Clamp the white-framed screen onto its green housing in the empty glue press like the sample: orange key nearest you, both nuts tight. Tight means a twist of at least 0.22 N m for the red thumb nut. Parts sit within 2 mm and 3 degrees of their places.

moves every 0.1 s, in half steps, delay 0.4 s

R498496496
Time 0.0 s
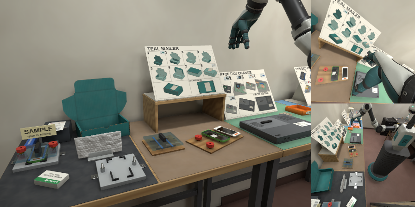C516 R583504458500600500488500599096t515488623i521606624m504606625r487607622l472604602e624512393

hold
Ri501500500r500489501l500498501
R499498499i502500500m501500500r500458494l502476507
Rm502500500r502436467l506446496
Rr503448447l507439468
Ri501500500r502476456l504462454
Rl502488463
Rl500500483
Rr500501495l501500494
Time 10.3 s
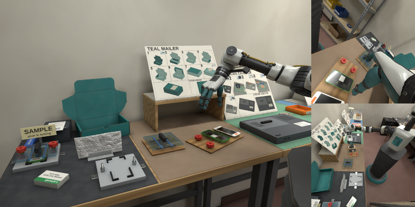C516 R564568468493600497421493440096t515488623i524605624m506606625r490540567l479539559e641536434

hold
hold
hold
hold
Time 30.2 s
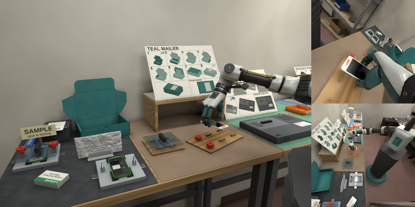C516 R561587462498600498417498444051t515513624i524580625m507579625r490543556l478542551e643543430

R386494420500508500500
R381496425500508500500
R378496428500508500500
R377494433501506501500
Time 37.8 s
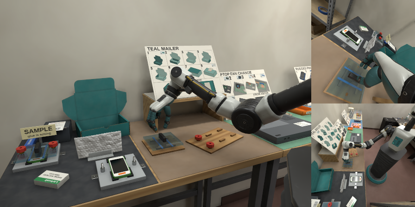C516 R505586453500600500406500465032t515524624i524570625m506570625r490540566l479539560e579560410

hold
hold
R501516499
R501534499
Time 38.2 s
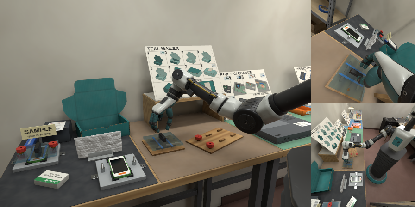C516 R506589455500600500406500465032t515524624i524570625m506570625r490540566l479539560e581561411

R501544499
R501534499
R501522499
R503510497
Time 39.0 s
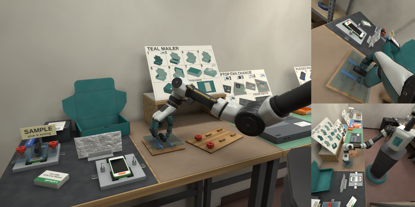C516 R507598455500600500406500465032t515524624i524570625m506570625r490540566l479539560e582562409

hold
Rt500505500i500496500m500495500
Rt500504500i500495500m500495500
Rt500504500m500495500
Rt500504500i500495500m500495500
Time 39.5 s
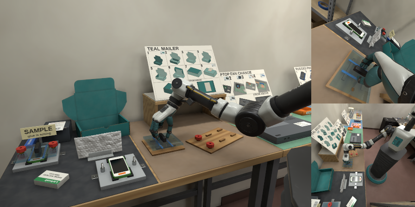C516 R507599455500600500406500465028t515526624i524568625m506568625r490540566l479539560e582563409

Rt500504500i500495500m500499500
Rt500504500i500495500
Rt500503499i500498500m500497499
Rt501513496i499494498m500492497r500500498l500500498
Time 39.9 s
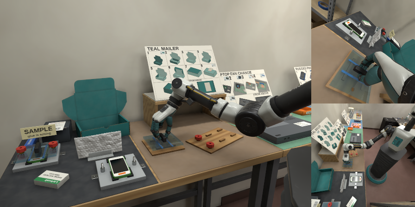C516 R507598455500600500406500465017t515531624i524563625m506562626r490540566l479539560e582563409

Rt502521492i498490496m500487495r500500497l500500497
Rt502524490i498488495m499487494
Rt502525490i498487495m499486494r500500497l501500497
Rr500500497
R501490496l501501498
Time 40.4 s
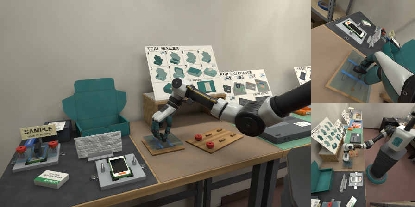C516 R506598455500600500406500465012t515534624i524560626m506560625r490540565l479539559e582563409

R501480496m499487494r500500497l500500498
R501464496
R500446494t503525490i497488496r500500497l500500498
R498438496
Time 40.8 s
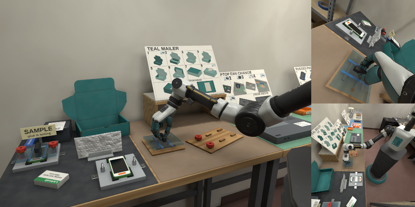C516 R507598455500600500406500465011t515534624i524560625m507560625r490540562l479539555e582563409

R501440496
R503456497r500501498l500501499
hold
R500490497
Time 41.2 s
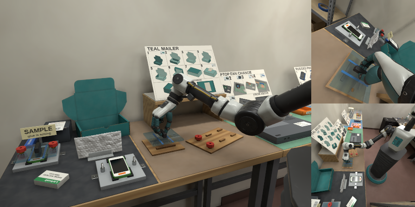C516 R507592455500600500407500465011t515534624i524560625m506560626r491540559l479539553e582562410

Rr499502499l500501499
hold
hold
hold
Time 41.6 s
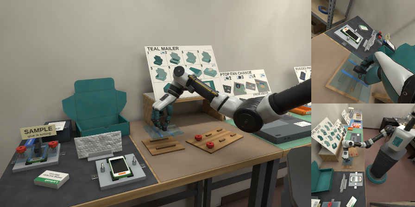C516 R507586455500600500406500465011t515534624i523560626m506560626r491541557l479540552e581560411

R492484473
R482470447
R471456417
R465448403
R460444394500498500500
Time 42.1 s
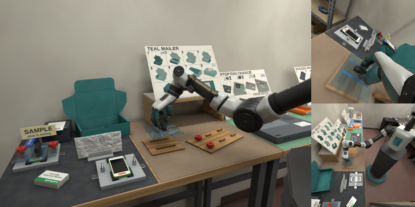C516 R507586455500600500406500465011t515534624i523560626m506560626r490542556l478541551e581560411

R456444389
R452452388
R445466393
R427494406499498499500
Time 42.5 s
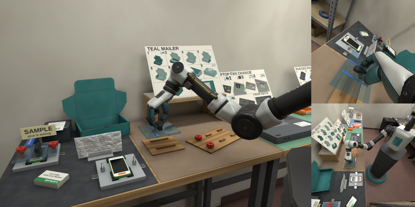C516 R501578440500600500406500465011t515534624i523560626m506559626r490542556l478541551e577563405

R412522422
R402546440
R404556453501498501500
R418556464
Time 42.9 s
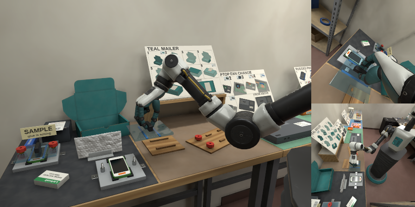C516 R491571419500600500407500464011t515534624i523560626m506559626r490542556l478541551e566564390

R438552472
R468540484
R488530492
R500516500
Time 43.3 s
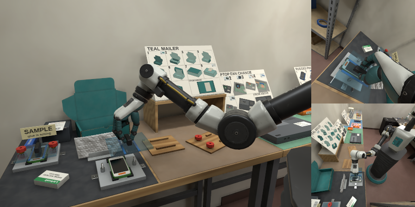C516 R473580409501600500407501462011t515534624i523560626m506559626r490542556l478541551e556558379

R500508500
R500502500
R500502497
hold
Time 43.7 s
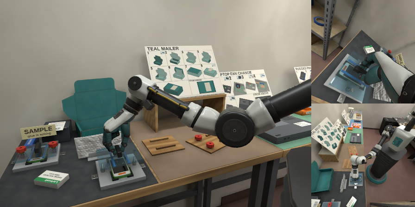C516 R467588406500600500407500462011t515534624i523560626m506559626r490542556l478541551e553556376

R501498499
hold
hold
R501496499
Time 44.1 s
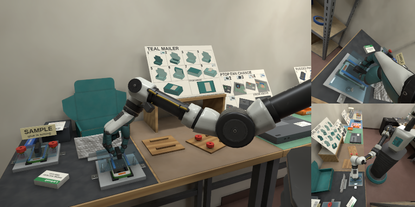C516 R466589406500600500407500462011t515534624i523560626m506559626r490542556l478541551e553556377

R501498501499500501500
R501500501497498503500t502524490r500501500l500501500
R500502500
R501502499
R501502499
R501504499
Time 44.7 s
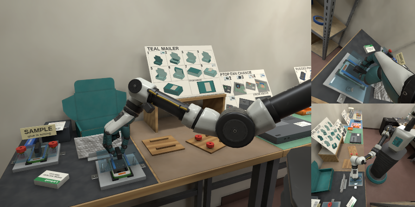C516 R466590407500600500407500462011t515534624i523560626m506559626r490542556l478541551e554556377

R500506497
R500506497
R500506497
R501508499
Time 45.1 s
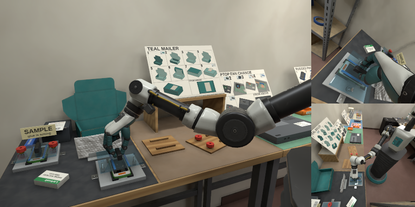C516 R466591407499600499408498462011t515534624i523560626m506560626r490543556l478542551e554557378

R503508497
R503508497
R501506496
R501506499
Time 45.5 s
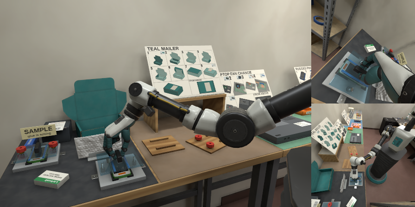C516 R466593407499600499408498462011t515534624i523560626m506560626r490543556l478542551e554557378

R501504499
R501502499
hold
hold
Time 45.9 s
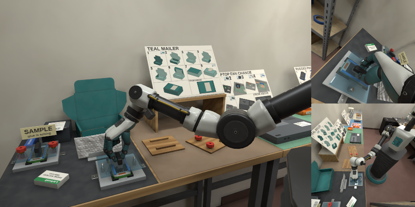C516 R466595407499600499408498462011t515534624i523560626m506560626r490543556l478542551e555557378

hold
R501500499t500512496i499493497m500494497
Rt499500500i500500501m500499500
Rt500498500i500502500m500502500
Rt500496500i500504500m500504500
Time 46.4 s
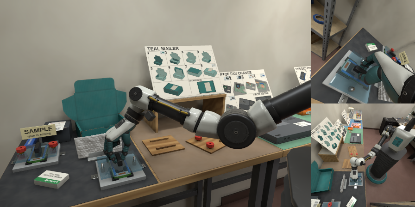C516 R466596407498600499408498462011t515534624i523560625m506560625r490543556l478542551e555557378

Rt500492500i500508499m500509500r500499502l500499501
Rt500492500m500508500r500500504l501498505
R501496496t500495500i500504500m500505500r500499505l500499503
Rt500499500m500501500r500499503l501498505
R501488496r500497504l501499504
R500474497m500499500
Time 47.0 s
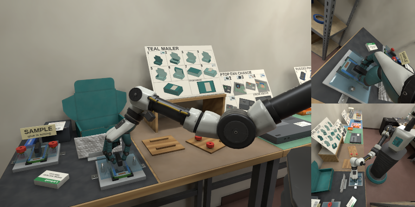C516 R466597407499600499408498462024t515528624i523566625m506566626r490542557l478542552e555557378

R500462497r500499503l500500502
R500458497r500500502l500500502
R501464496
R500474497r500500502
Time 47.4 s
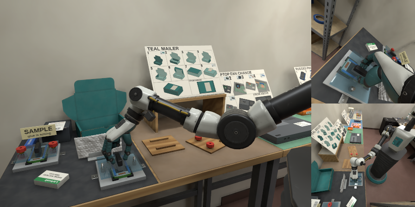C516 R467596407499600499408498462029t515525624i523569626m506569626r490540563l479539557e555558378

hold
R500494497
hold
hold
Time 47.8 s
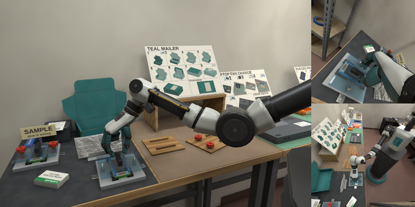C516 R466589407498600499408498462028t515525624i523569626m506568626r490540565l479539560e554556378

Rt500499500i500502500m500499499
Rt499491502i499511502m499492494
Rt500478502i497523502m499481478
Rt500470500i494531499m499479463
Rt500471497i493525496m500487461
Rt500482496i496515496m500494476
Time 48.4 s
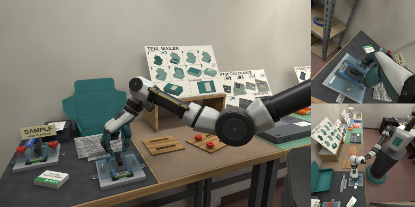C516 R466589407499600499408498462029t515525624i523570626m506568625r490540566l479539560e554556378

Ri497505498
Rm501498493
hold
Rm501500496
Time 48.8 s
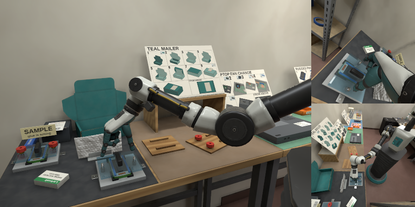C516 R466589407499600499408498462066t515493624i517602625m505545584r490540566l479539560e553556378

hold
hold
R533496509500498500500t500508502i500495501
R566496521500496500500t500518502i500488501
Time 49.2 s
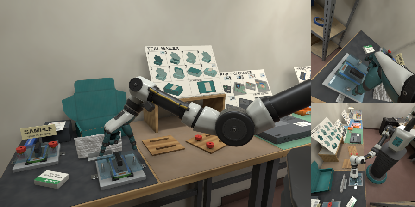C516 R466589407499600499408498462071t515488623i515604624m506543574r490540566l479539560e553556378

R601496536501492499500i500488501
R617496545501490499500t500512500i500492499
R629496550501488499500t500510499i500491499
R632498553499488499500t500512500i500489500
R630498552499488499500t500506500i500488500
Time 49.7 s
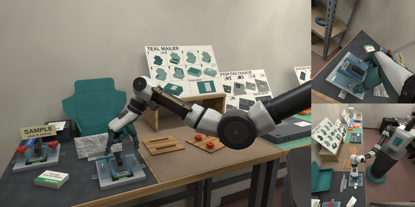C516 R471589409499600499408498461061t515495624i515598626m506543574r490540566l479539560e557560379

R630500552500488497500t500504500i500495500
R630502549500488497500t500502500i500495500
R631502547500488497500
R633500549499488499500t500499500i500499500
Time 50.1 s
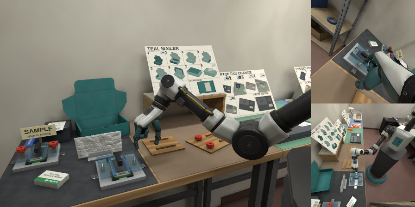C516 R494588418498600500411498454038t515511624i515584625m506543574r490540566l479539560e572571386

R634500550500488500500t501506499i501493499m500500499r500501499l500500499
R631498550500488500500t500502500i500499500m499500500r500501500l500499500
R624498546499488499500t500505500i500494500m500500499r500500499l500500499
R613498541499490499500t500499500i499503500m500500501r500500501l501500500
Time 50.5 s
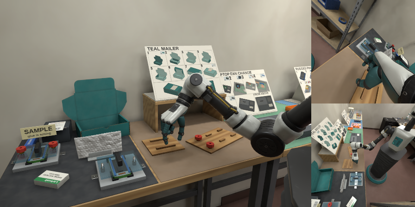C516 R519589428499600500415499448029t515516624i515577625m506543574r490540566l479539560e595576401

R594502534499492499500t500499500
R561510522m500500501
R530522512
R507522504
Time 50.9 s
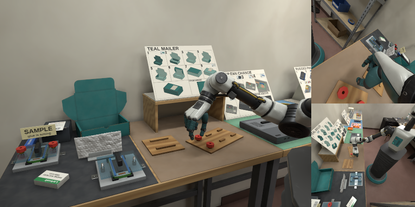C516 R543590438500600500419500441025t515519624i516573625m506543574r490541566l478539560e628566418

R500516500
hold
R500500500
hold
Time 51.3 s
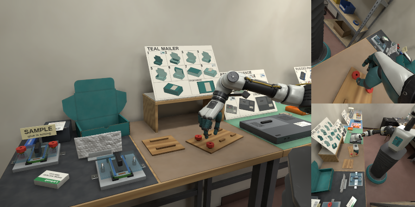C516 R557592443500600500421500438026t515518624i515576625m506543575r490540567l479539559e645551425

hold
hold
hold
hold
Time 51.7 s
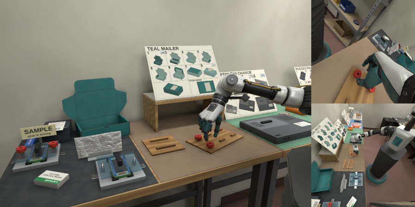C516 R557594443500600500421500438027t515518624i515576625m506543575r490540567l479539559e644552424

R497496497
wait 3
R497516500
R497532503
R497540503
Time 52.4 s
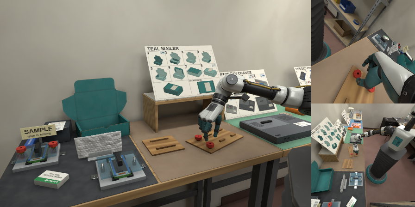C516 R557594443500600500421500438027t515518624i515576625m506543575r490540567l479539559e644553424

R499532501
R499520499
R500510497
hold
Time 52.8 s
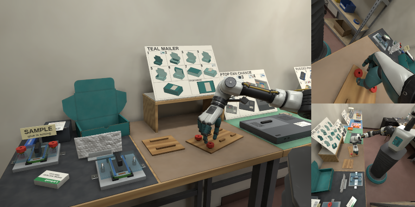C516 R556598444500600499421500438027t515518624i515576625m506543575r490540567l479539559e643555423

hold
hold
Rt500505500i500496500
hold
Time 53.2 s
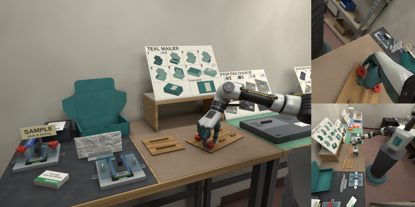C516 R556603444500600500421500438027t515518624i515576625m506543575r490540567l479539559e641559421

Rt500505500i500496500
Rt500504500i500496500
Rt500503500i500496500
Rt500503500i500496500
Rt500504500i500496500
Rt500501500i500499500r500500499
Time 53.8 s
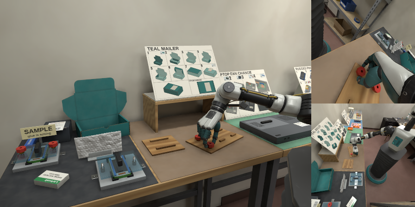C516 R556603444500600500421500438020t515523624i515572625m506543574r490540567l479539559e641559421

Rt500505499i501495499m500500498r500500498l500500499
Rt500509498i501491498m500500497r500500497l500500497
Rt501511497i501490497m500500497r500500497
Rt501511497i501489497m500500497r500500497l501500497
R500492497m500500497r500500497
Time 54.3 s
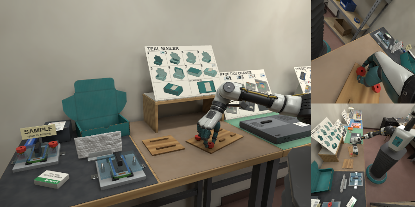C516 R556603444500600500421500438016t515525625i515569625m506543574r490540566l479539559e641559421

R500484497m500500497r500500497l501501498
R501470499m500500497r500500497l500500498
R501458499
R501446499m500500497r500501497l500500498
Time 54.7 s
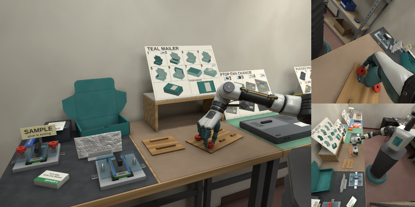C516 R556603444500600500421500438015t515526624i515568625m506543571r490540563l479539556e641559421

R500436497
R499436499m500500497l500501498
R499444499m500501498r499501498
R499462499
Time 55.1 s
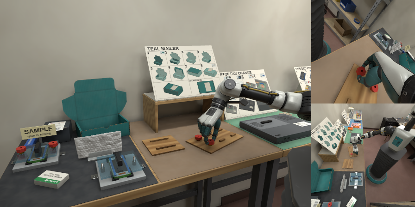C516 R557598444500600500421500438015t515526624i515568625m506543567r490540560l479540554e643556423

R500480497500498500500
Rm500501499r500502499l500501499
hold
R499496499
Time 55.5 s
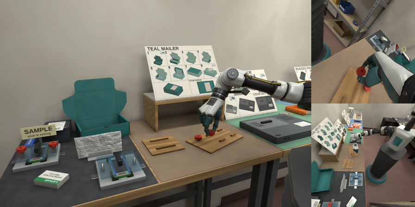C516 R557587444500600500421500438015t515526624i515568625m507544564r490541557l479540552e645548427

hold
B501507500
B502519500
B503534500
B505546501
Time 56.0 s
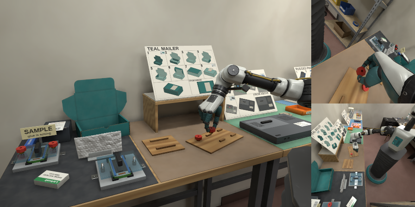C516 R557585444500600500422500438015t515526624i515568625m506545563r490543556l478541551e645547428

B506555501
B507561501
R500500503 B507565500
B507563500
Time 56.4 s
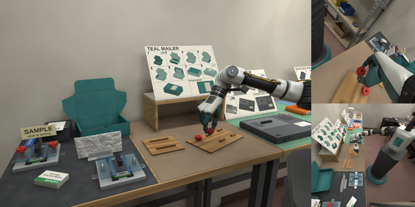C516 R553586439500600499422499438015t515526624i515568625m506545563r490543556l478541551e640547422

B506559501
B505552501
B504541500
B503528500
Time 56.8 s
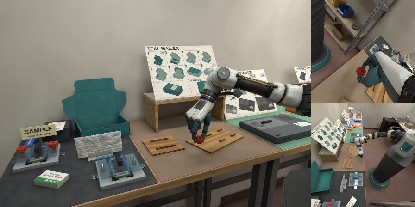C516 R537585417500600500422500438015t515526624i515568625m506545563r490543556l478541551e626547402

B501514500
hold
hold
hold
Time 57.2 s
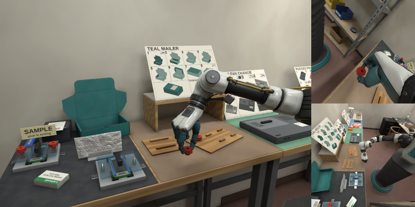C516 R524585399500600500422500438015t515526624i515568625m506545563r490543556l478541551e613547384

hold
hold
hold
hold
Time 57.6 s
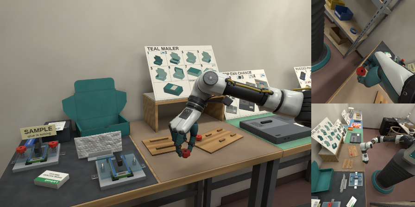C516 R523585397500600500422500438015t515526624i515568625m506545563r490543556l478541551e611547381

hold
R470498502500510500500
R435498505500520500500
R397498504500530500500
